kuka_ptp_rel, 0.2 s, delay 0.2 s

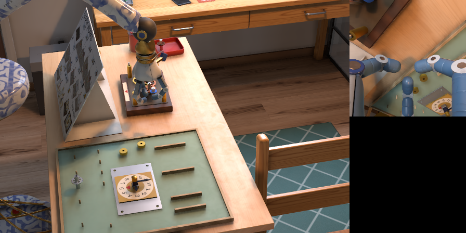R joints 3 51 -15 77 14 54 55, 610 -120 112, 0 0 -100, 23 -97 0, 24, tips 0 -20 133, 17 10 132, -17 10 133. Torso joints 582. Base. Camera 420 -1660 1183, 14 79 -59, 98 -19 -2

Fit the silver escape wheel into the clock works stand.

PTP_REL {A1 -0.10, A2 -3.14, A3 -1.42, A4 0.27, A5 0.01, A6 3.14, A7 2.59}
GRIP(19.5)
SET_thumb({thumb_x 0.0, thumb_y 1.1, thumb_z 0.0})
SET_index({index_x -0.7, index_y -0.9, index_z 1.1})
SET_middle({middle_x 1.1, middle_y -1.2, middle_z -0.1})
